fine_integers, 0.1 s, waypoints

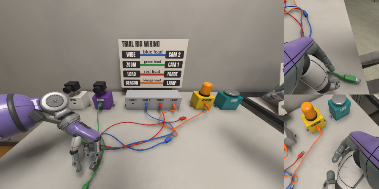R 420 -344 243, 5 66 -75, 61 -61 -50, 10, tips 17 29 106, 18 65 108, 6 43 74, -10 40 66. L 338 180 44, -66 -3 -75, -24 95 18, 10, tips 15 -29 124, 15 -64 126, 6 -43 74, -10 -40 66. Base. Camera 202 1 393, 85 1 -52, 1 -100 0
41967,-34359,24335,-23231,-7698,-3559,1038,1724,2883,10649,1763,6547,10770,585,4296,7413,-1027,3997,6556,33816,17961,4446,3808,-23902,-1057,965,1466,-2917,12446,1539,-6442,12558,622,-4320,7392,-1002,-4021,6584,0,0,0

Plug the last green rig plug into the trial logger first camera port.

42016,-34393,24326,-23231,-7684,-3552,1017,1721,2902,10597,1802,6573,10717,576,4312,7278,-1029,3996,6565,33519,17911,4397,3812,-23902,-1056,1051,1459,-2952,12406,1516,-6483,12550,606,-4331,7360,-1004,-4012,6559,-42,-41,0
